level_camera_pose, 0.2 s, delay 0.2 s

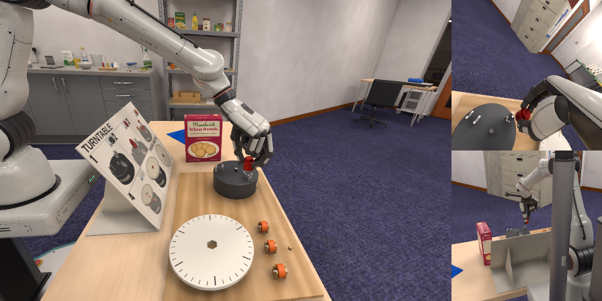R 88 311 567, 1 100 0, 94 -1 -35, 25, tips 22 44 176, 33 91 177, 9 90 178, -14 61 79, -31 59 72. Base. Camera 1208, 2 45 89, 100 -5 0
R522578392501600500594499465025t500500500i500500500m500500500r500500500l500500500 B500500500

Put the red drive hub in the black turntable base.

R515579405500600500594500465011t500513496i499495499m500493497l501500501
